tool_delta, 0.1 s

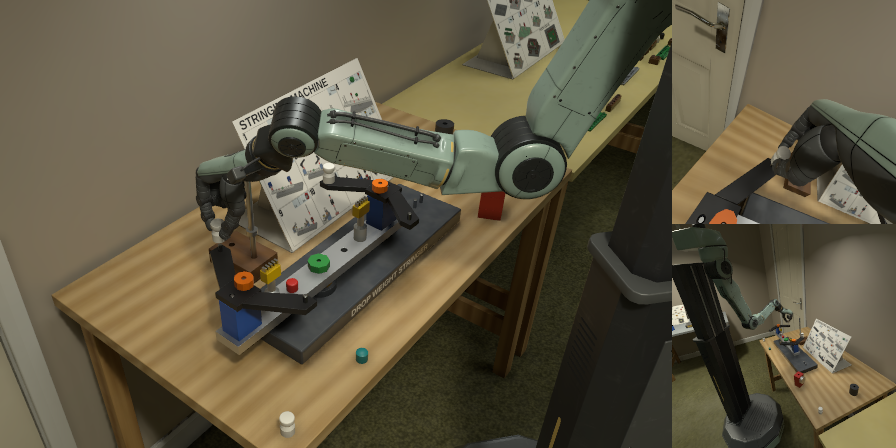R -196 675 910, -16 98 -8, -74 -6 67, 5, tips 19 39 148, 21 71 150, 8 54 76, -14 51 67. Base. Camera 895, 0 59 81, 100 -1 0

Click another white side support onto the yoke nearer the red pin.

R499501505501501499495t502522493i504477491m500500500r500499501 B500500500
